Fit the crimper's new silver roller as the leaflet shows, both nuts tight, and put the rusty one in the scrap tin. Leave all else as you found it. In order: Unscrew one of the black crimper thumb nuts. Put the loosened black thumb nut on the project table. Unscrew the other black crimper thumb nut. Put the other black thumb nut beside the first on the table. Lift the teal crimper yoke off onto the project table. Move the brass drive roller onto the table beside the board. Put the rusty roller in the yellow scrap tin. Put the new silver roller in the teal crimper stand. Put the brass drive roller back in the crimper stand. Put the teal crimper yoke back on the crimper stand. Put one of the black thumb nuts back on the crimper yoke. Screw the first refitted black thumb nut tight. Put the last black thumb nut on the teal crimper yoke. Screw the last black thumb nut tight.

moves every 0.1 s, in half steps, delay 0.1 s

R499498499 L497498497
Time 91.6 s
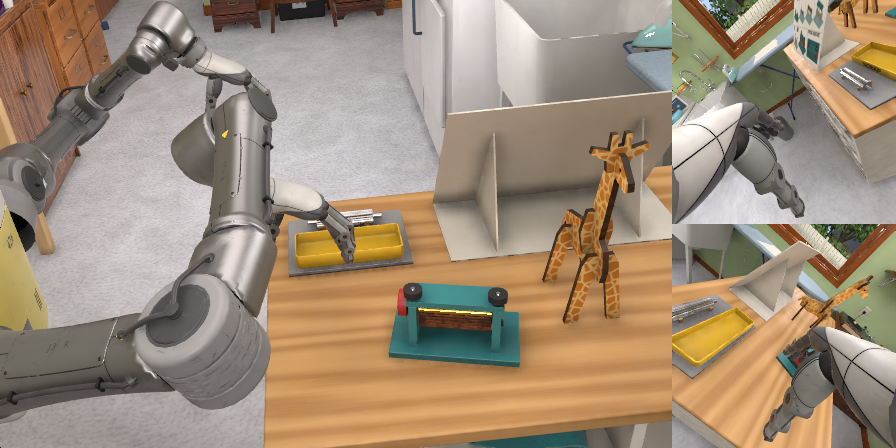C533 R477656467500600500598500518103t509490633i525612635m507613635r489613631e460615376 L437653585500600500402500482104t509510633i525388635m506387635r489387631e345654607

Ri499500500m500498500
Ri497500500m499479498r500489501
Ri494500500m498453484r499455493
Ri493500499m500442458r499437468
Rm501459454r500448443
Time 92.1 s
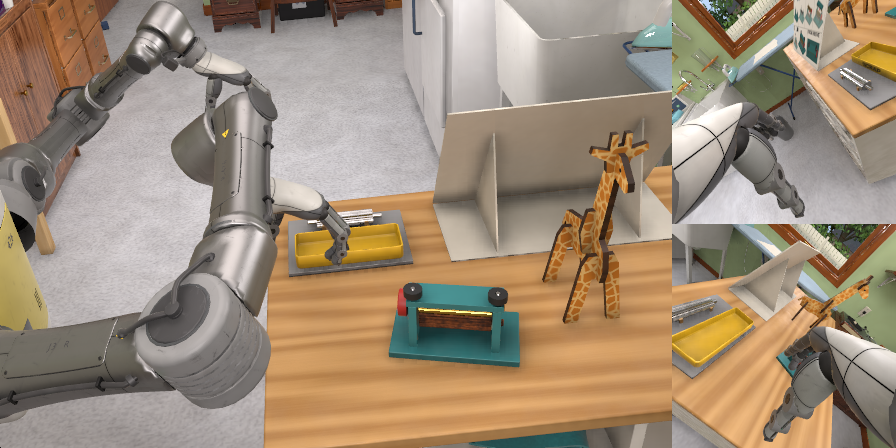C533 R477656467500600500598500518081t509490633i519612635m505564617r488567622e460615376 L437653585500600500402500482104t509510633i525388635m506387635r489387631e345654607

Rm502483468r500477450
Rr501495477
Rm500499493r501499493
Rm500500495r501500497
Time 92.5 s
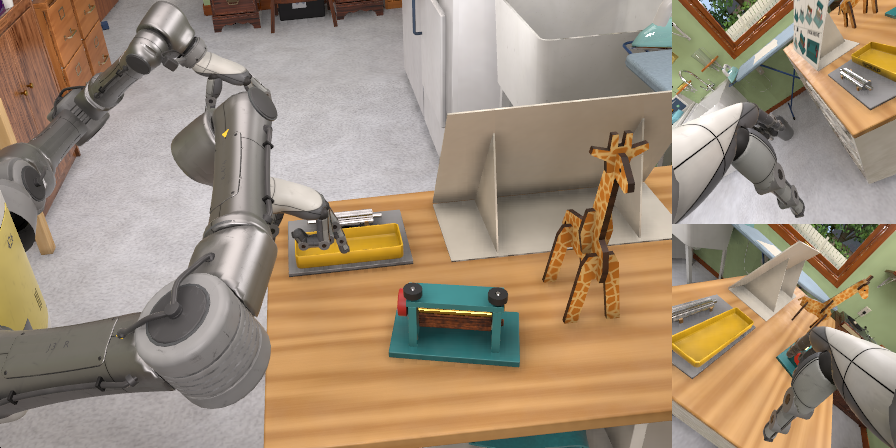C533 R477656467500600500598500518073t509490633i517612634m507547584r489543574e460615376 L437653585500600500402500482104t509510633i525388635m506387635r489387631e345654607

hold
R497496497 L499494499
R497488497e500492500 L499486499e503488500
R499474496e500478500 L499472499e503474500
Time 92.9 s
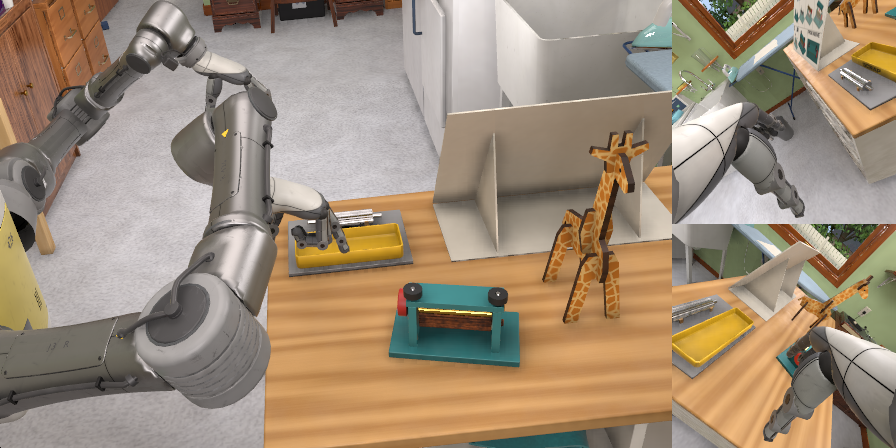C533 R477655467500600500598500518073t509490633i517612634m507547580r489543571e460614376 L437652585499600500402499482104t509510633i525388635m506387635r489387631e345653607

R499458496e501464501 L497458497e503460500
R497448497e500456503 L497446497e503450500
R499452499e500458503 L497450497e503452500
R499458499e501462501 L499456499e503458500
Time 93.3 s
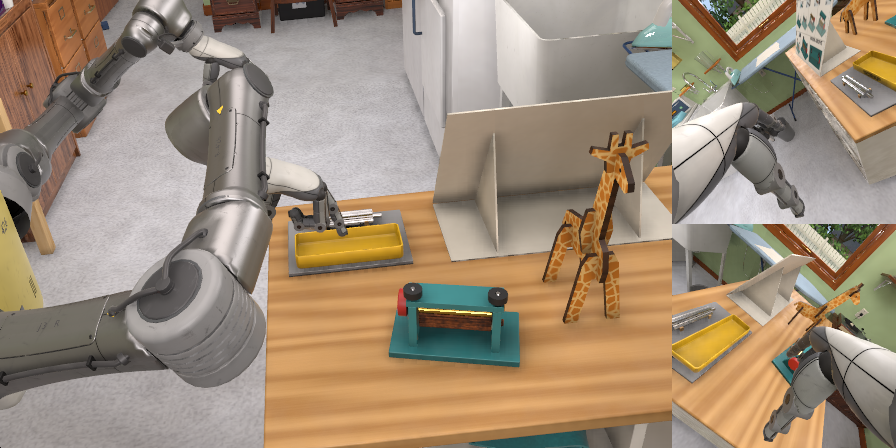C533 R477646467500600500598500518073t509490633i517612634m507547580r489543571e460605376 L437643585500600500402500482104t509510633i525388635m506387635r489387631e345644607

R499456499e501460501 L500456497e503458500
R499456499e501460501 L499456496e503458500
R497458497e501462501 L497458497e500460500
R497458497e501462501 L497458497e500458500
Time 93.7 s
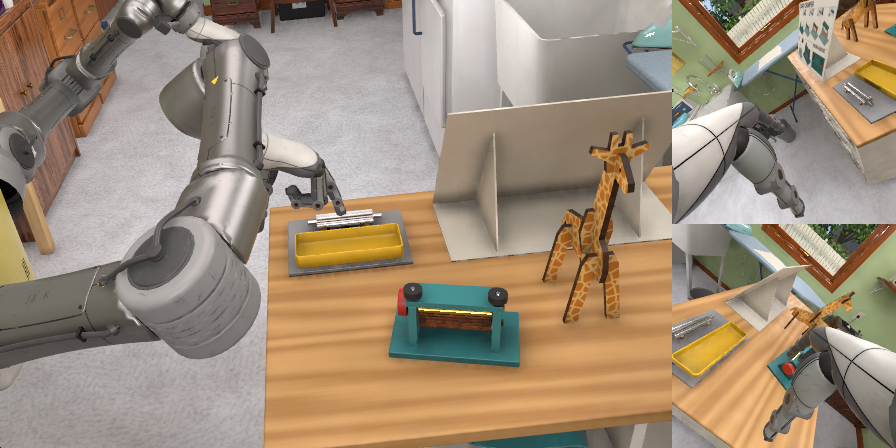C533 R477637467500600500598500518073t509490633i517612634m507547580r489543571e460596376 L437634585500600500402500482104t509510633i525388635m506387635r489387631e345635607

R500458497e501460501 L499456499e500458500
R500456497e501458501 L497454497e503456500
R497458497e501460501 L497458497e501460499
R497468497e503466500 L497468497e500468500
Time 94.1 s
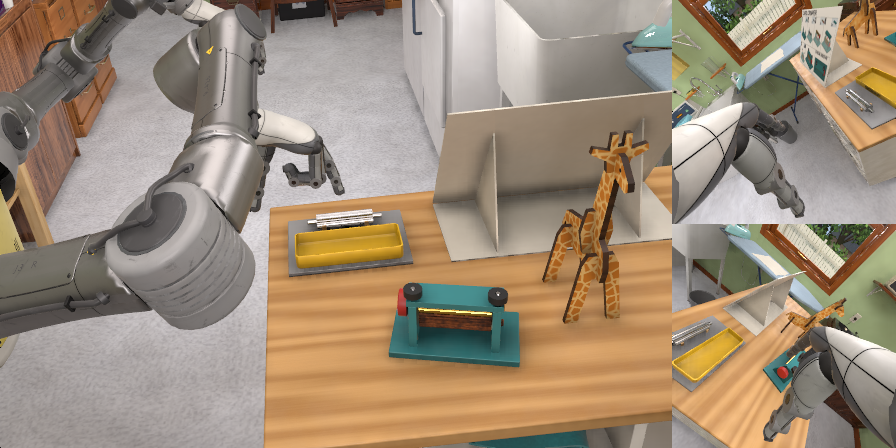C533 R477628467500600500598500518073t509490633i517612634m507547580r489543571e460587376 L437625585500600500402500482104t509510633i525388635m506387635r489387631e345626607

hold
L499494499
hold
hold
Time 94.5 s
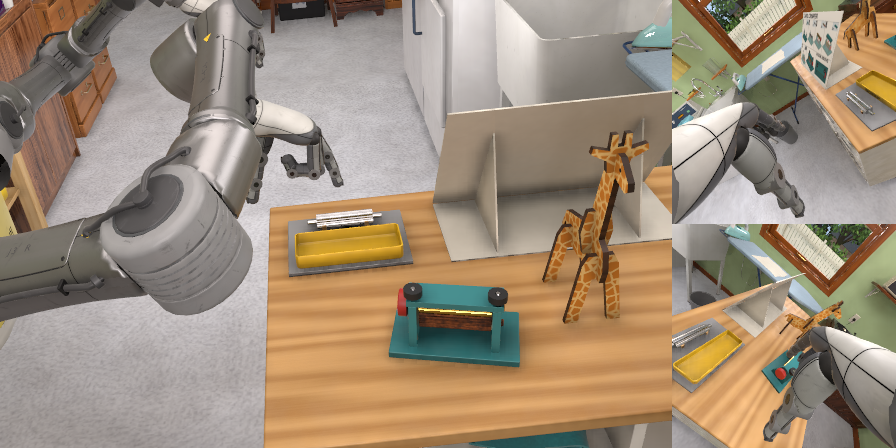C533 R477626467500600500598500518073t509490633i517612634m507547580r489543571e460585376 L437623585500600500402500482104t509510633i525388635m506387635r489387631e345625607

hold
R497496497
hold
hold
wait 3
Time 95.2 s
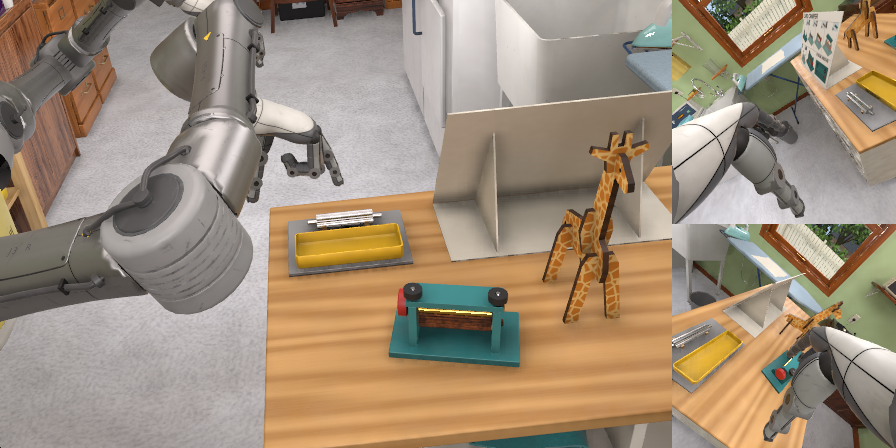C533 R477626467500600500598500518073t509490633i517612634m507547580r489543571e460585376 L437623585500600500402500482104t509510633i525388635m506387635r489387631e345624607

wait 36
R494502500503500503500
R487506507507500507500e503508497
R480514514514500514500e501508496
R472518523520500520500e501510493
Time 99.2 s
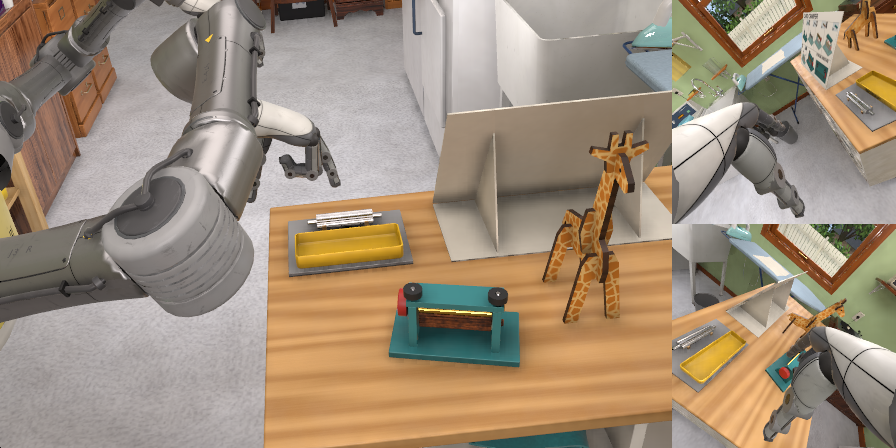C533 R474628469494600505598505518073t509490633i517612634m507547580r489543571e460586375 L437623585500600500402500482104t509510633i525388635m506387635r489387631e345624607

R463520531527500527500e503518492
R453520538531504534500e504524490
R446518542537508542500e504528487
R441510548542510551500e504534484
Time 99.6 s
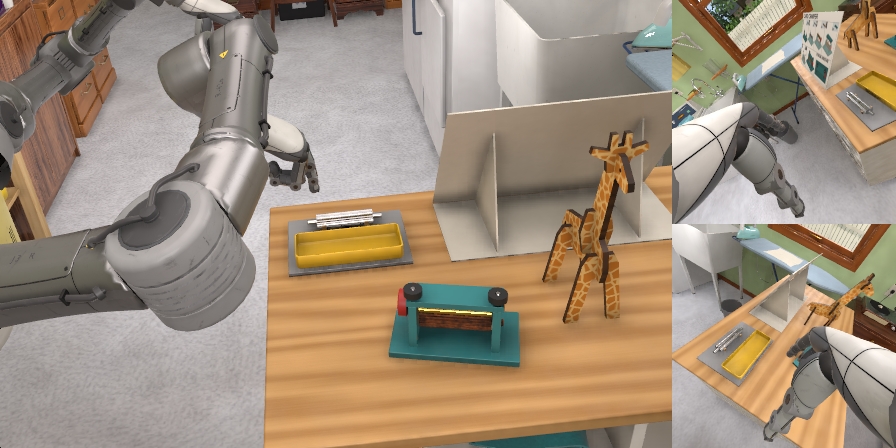C533 R464632478472592526595523519073t509490633i517612634m507547580r489543571e461589373 L437623585500600500402500482104t509510633i525388635m506387635r489387631e345624607

R439498552548516559500e503534480
R441484554551522568500e501536479
R450466555555530578500e500540477
R469450554557538585500e500546475
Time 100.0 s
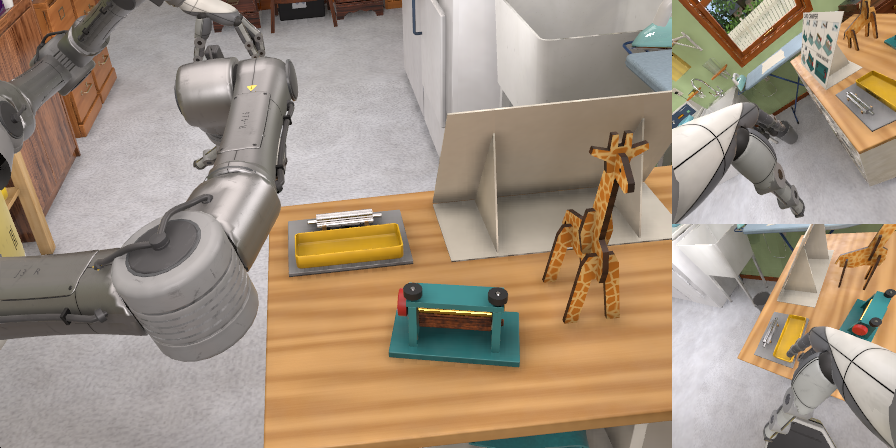C533 R451628492443556560579559519073t509490633i517612634m507547580r489543571e461595370 L437623585500600500402500482104t509510633i525388635m506387635r489387631e345624607

R494436548557546593500e500552475
R525428540557554602500e497550472
R564428527555560609500e496554470
R606436510554568613500e494556472
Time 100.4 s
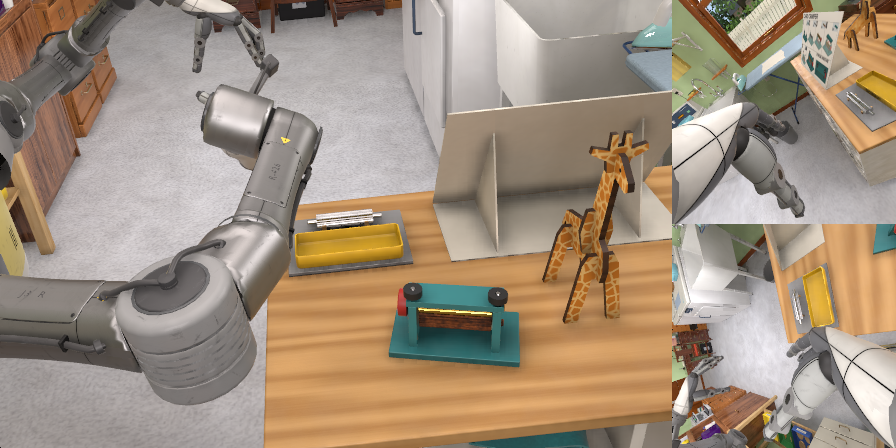C533 R456611502458487590532591528073t509490633i517612634m507547580r489543571e461604364 L437623585500600500402500482104t509510633i525388635m506387635r489387631e345625607

R646456487552576617500e493556470
R675484460551582622500e493554470
R694510434549586626500e489544472
R691530411549586626500e490530476
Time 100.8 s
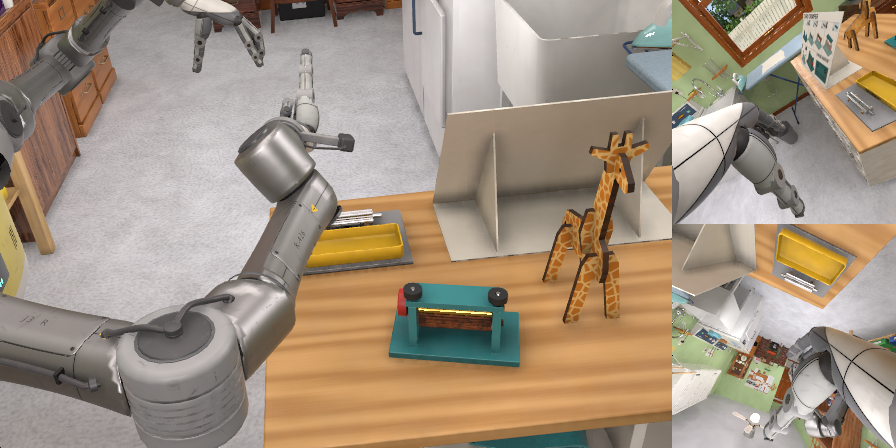C533 R495604496540452578478578559073t509490633i517612634m507547580r489543571e459613358 L437623585500600500402500482104t509510633i525388635m506387635r489387631e345625607

R667536401547580620500e493512482
R627524407547568612500e496496487
R592508419547558603500e497478492
R558492434545550593500e497464497
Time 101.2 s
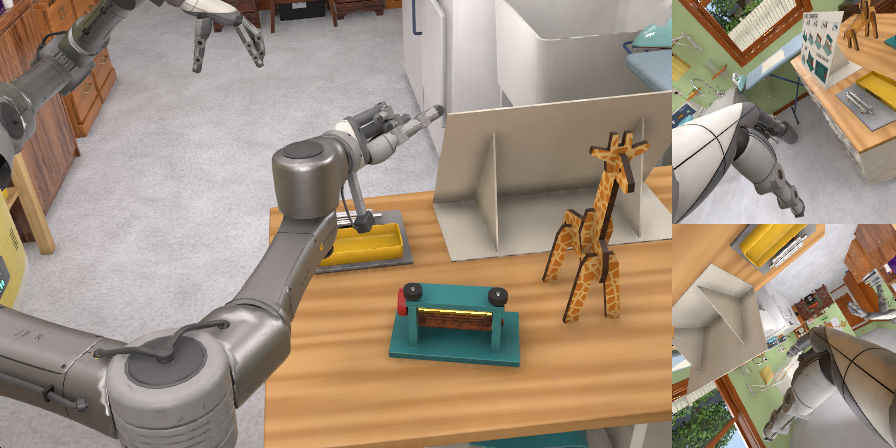C533 R527611475594494533470528591073t509490633i517612634m507547580r489543571e457612355 L437623585500600500402500482104t509510633i525388635m506387635r489387631e345625607

R535484445542542588500e497460497
R520486449541538583500
R508496449538538581500
R499512445533540581500
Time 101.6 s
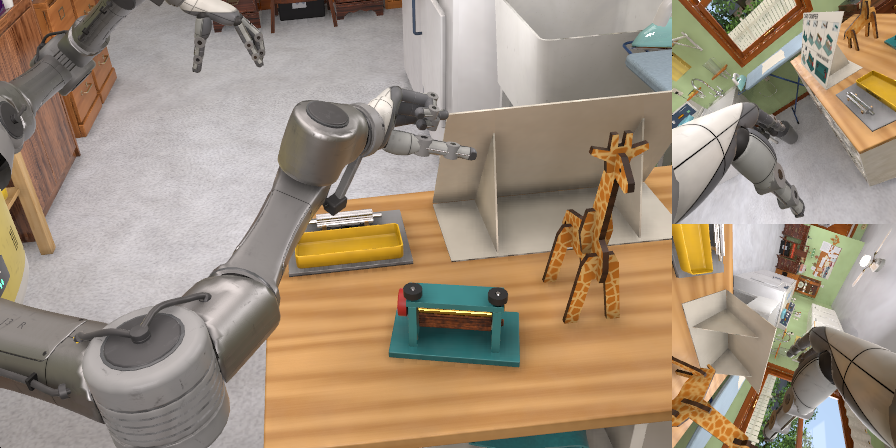C533 R532611464588545512494486599073t509490633i517612634m507547580r489543571e456604353 L437623585500600500402500482104t509510633i525388635m506387635r489387631e345625607

R493526439527540578500
R487538436523540574500e490486484
R483546432518540569500
R477546435514540565500
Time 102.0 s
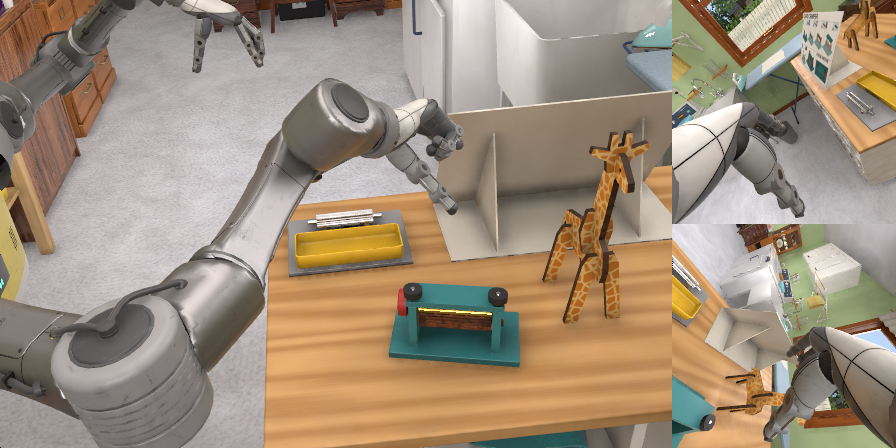C533 R529621450554584502534476591073t509490633i517612634m507547580r489543571e453599349 L437623585500600500402500482104t509510633i525388635m506387635r489387631e345624607

R473544439510536558500
R469538446507532552500
R467534453504528547500
R470526462503522540500
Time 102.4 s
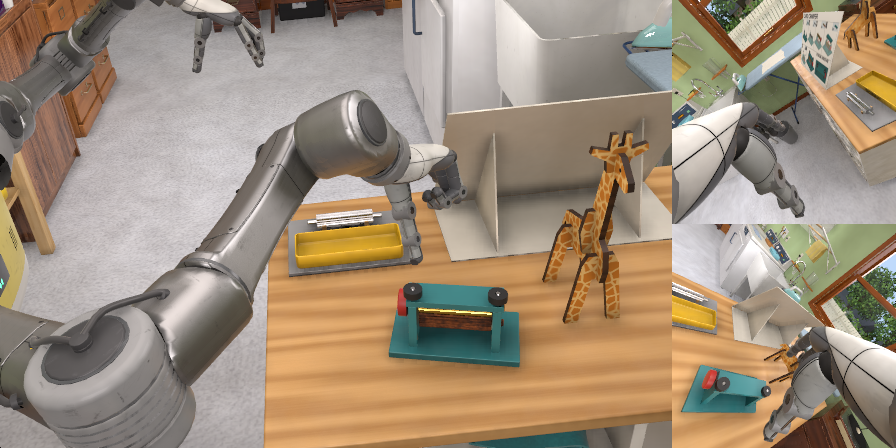C533 R521631439518598500562489578073t509490633i517612634m507547580r489543571e450598344 L437623585500600500402500482104t509510633i525388635m506387635r489387631e345625607

R475520469501516530500
R480512477501512521500
R486506486500508514500
R493502493
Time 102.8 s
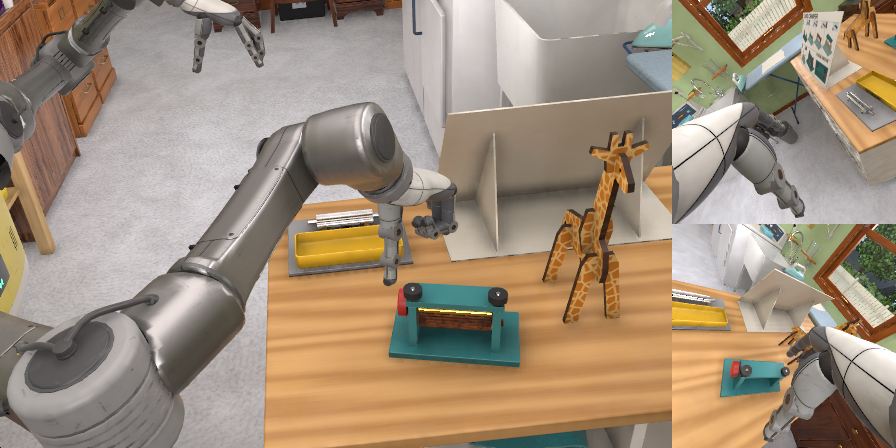C533 R516634434501600500570499572073t509490633i517612634m507547580r489543571e449597343 L437623585500600500402500482104t509510633i525388635m506387635r489387631e345625607

hold
R499498499500500500500
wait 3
R497498497
R496498496
hold
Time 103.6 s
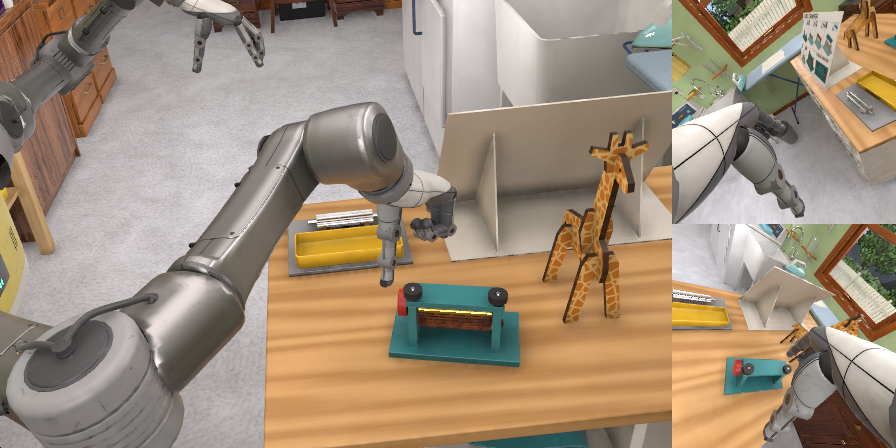C533 R516634434500600500570500571073t509490633i517612634m507547580r489543571e449597343 L437623585500600500402500482104t509510633i525388635m506387635r489387631e345625607

hold
hold
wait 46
R507502501500498500500t501504501i500492502
R516506504500496500500t501507501i499489502
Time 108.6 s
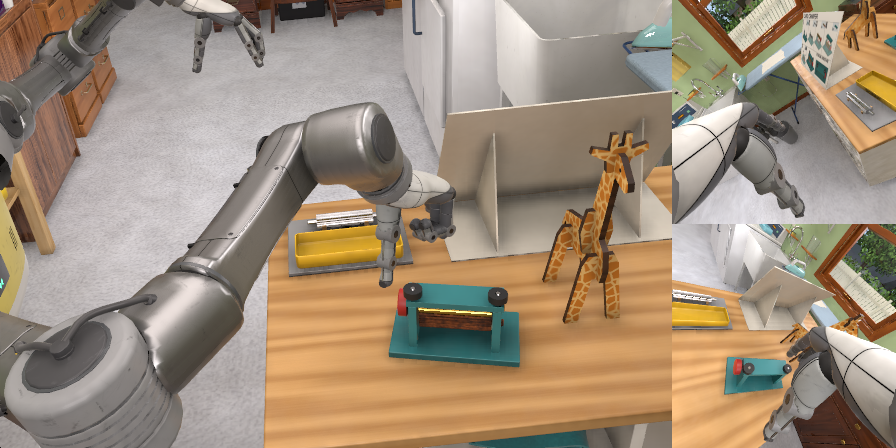C533 R516635434500600500570500572071t509491633i517610634m507547580r489543571e449597343 L437623585500600500402500482104t509510633i525388635m506387635r489387631e345625607

R525514508500494500500t502510500i500487501
R534518511500492500500t502510500i500489500
R542522514500488500500t502510500i500490500
R548522514501486499500t502510500i500490500
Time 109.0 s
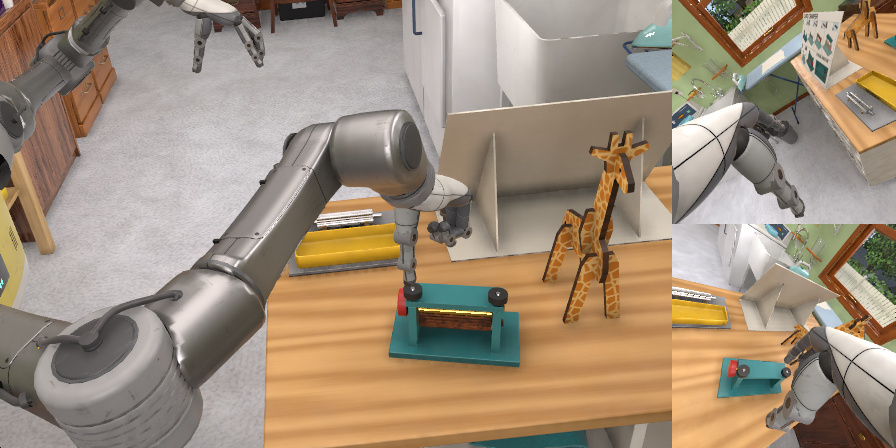C533 R524639437499600500565501576050t511504634i516594636m507547580r489543571e453600349 L437623585500600500402500482104t509510633i525388635m506387635r489387631e345625607

R549524516501486499500t502510500i500490500
R551526517501488499500t502511500i500496500
R554524517499488499500t501504500i500496500 L497498497
R554522517499486499500t501503500i500497500
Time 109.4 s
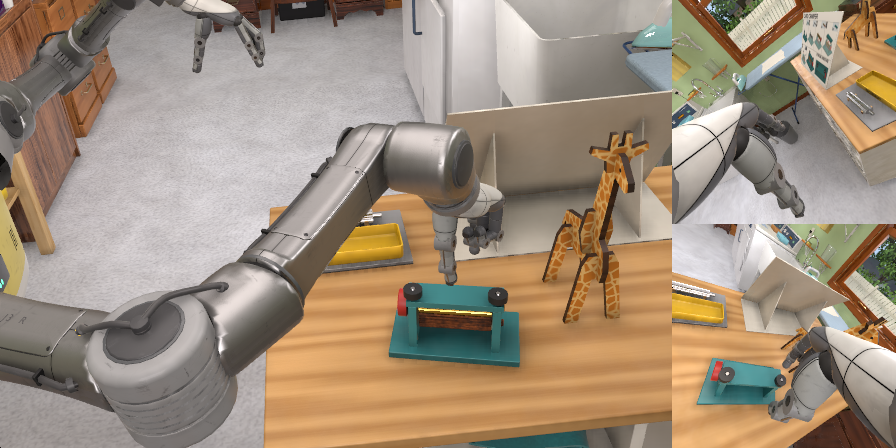C533 R535644440499600500557501582034t513515634i516586636m507547580r489543571e459605359 L437623585500600500402500482104t509510633i525388635m506387635r489387631e345625607

R551526517501486499500
R547534516501488499500t500502500
R531536508t501502500
R514532503500498497500t500501500i500496499
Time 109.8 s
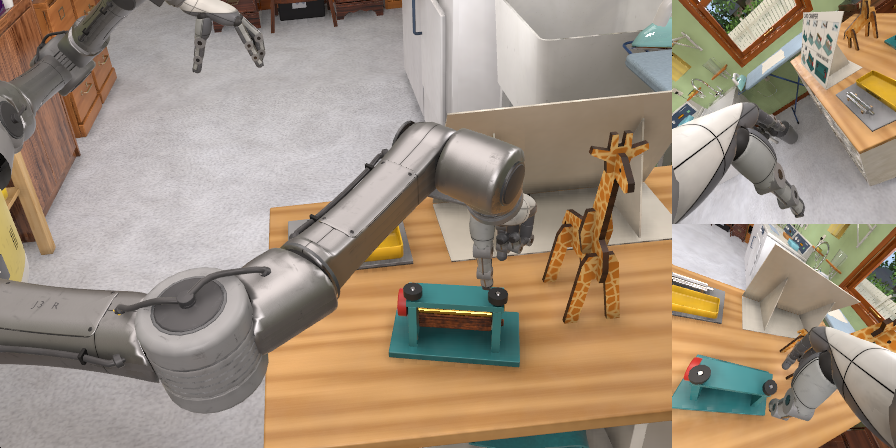C533 R545651444499600500550501587031t513517634i516583636m507547580r489543571e463609371 L437623586500600500402500482104t509510633i525388635m506387635r489387631e345625607

R501528499t500511499i501487498m500500497r500500498
R497522497t500501500i500501500m500501500r500501500
R499512499m500500501r500500501
Rr500500501
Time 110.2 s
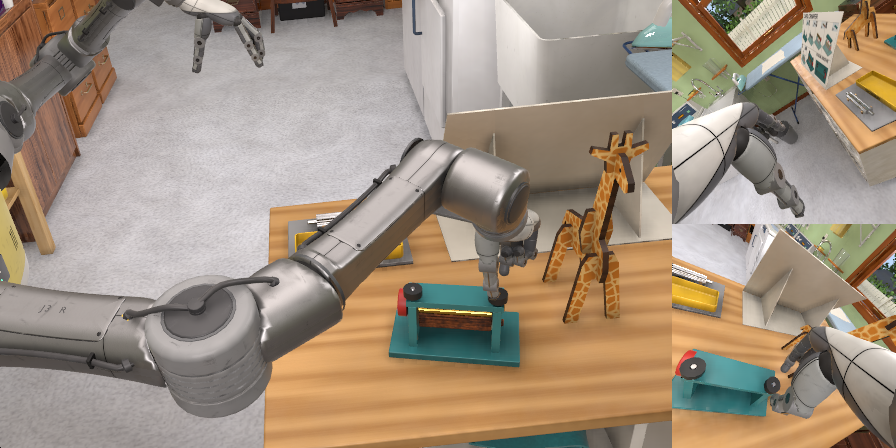C533 R546656444500600500550500587027t514520634i517581635m507547580r489544571e463612371 L437623585500600500402500482104t509510633i525388635m506387635r489387631e345625607

hold
hold
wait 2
R497502497t501502500i500498500
R499506499t501505500i500495500
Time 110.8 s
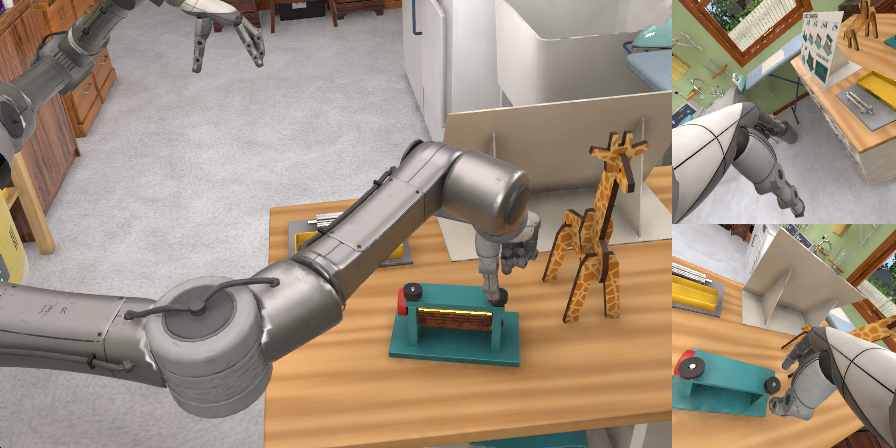C533 R546656444500600500550500587030t513519634i516583635m507547581r489543571e463612371 L437623585500600500402500482104t509510633i525388635m506387635r489387631e345625607

R499510499
R497512500t500506499i500494499m500500499
R497516500500498500500t502521495i502480495m500500497r500500497
R497516500t500500501i499500500m500501500r500500501
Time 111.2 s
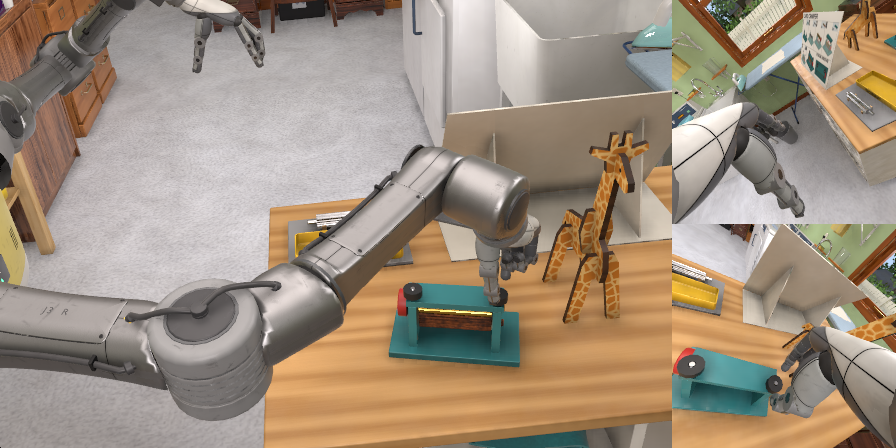C533 R546659445500600500550500587020t514525633i517576635m507547580r489544571e463614371 L437623585500600500402500482104t509510633i525388635m506387635r489387631e345625607

R496516499t500508499i501492499m500500499r500500499
R496512499t498489502i499511502m500500502r500500502
R497510497t498492501i499507501
R497508497t498490501i498508501r500500501
